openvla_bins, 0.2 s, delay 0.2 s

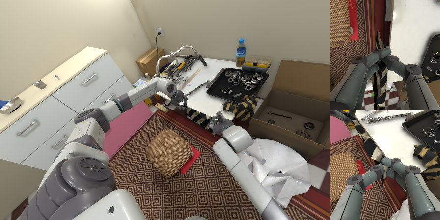R 269 56 701, 0 -21 98, 90 -43 -9, 0, tips 0 -4 145, 12 2 147, -12 6 145. L 130 -27 841, 53 40 75, 55 -83 6, 0, tips 0 1 144, 12 3 144, -12 -3 148. Camera 1123, -36 -60 -71

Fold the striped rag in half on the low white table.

128 128 128 128 128 128 0 128 128 128 128 128 128 128 128 128 128 128 128 128 128 128 0 128 128 128 128 128 128 128 128 128
